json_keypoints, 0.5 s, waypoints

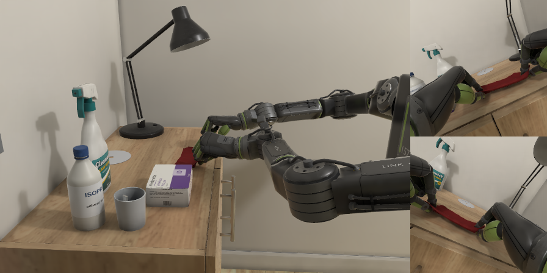R 560 -375 28, 59 19 -78, 80 -4 60, 0, tips 5 42 123, 18 46 124, 6 45 63, -10 43 56, -22 42 51. L 564 -243 30, 56 -36 -74, -79 3 -62, 0, tips 15 -38 126, 17 -51 126, 7 -44 67, -10 -42 59, -21 -41 54. Camera 484 678 405, 6 -95 -32, -100 -7 0
{"right": {"points": [488.7, -398.8, 122.0, 552.0, -375.0, 22.4, 568.0, -375.8, 34.4], "thumb": [5.4, 42.0, 123.1], "index": [17.8, 46.1, 123.9], "middle": [6.4, 45.0, 62.6], "ring": [-10.0, 43.1, 55.8], "little": [-21.8, 41.8, 51.1]}, "left": {"points": [496.7, -199.6, 119.0, 556.6, -242.9, 23.9, 572.3, -243.6, 36.2], "thumb": [15.0, -37.8, 126.0], "index": [16.8, -51.2, 125.5], "middle": [6.6, -43.9, 66.6], "ring": [-10.3, -42.0, 59.1], "little": [-21.3, -40.9, 53.6]}}

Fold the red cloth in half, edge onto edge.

{"right": {"points": [487.2, -400.6, 122.7, 550.3, -376.9, 22.9, 566.4, -377.7, 34.9], "thumb": [15.4, 31.9, 124.2], "index": [15.7, 60.1, 124.9], "middle": [6.4, 44.0, 71.7], "ring": [-10.0, 42.1, 61.0], "little": [-20.8, 38.8, 56.1]}, "left": {"points": [494.2, -198.9, 122.2, 553.9, -242.0, 26.9, 570.1, -242.7, 39.6], "thumb": [15.1, -31.7, 124.0], "index": [15.8, -61.2, 125.5], "middle": [6.6, -43.9, 72.8], "ring": [-10.3, -42.8, 63.4], "little": [-21.2, -40.9, 56.8]}}
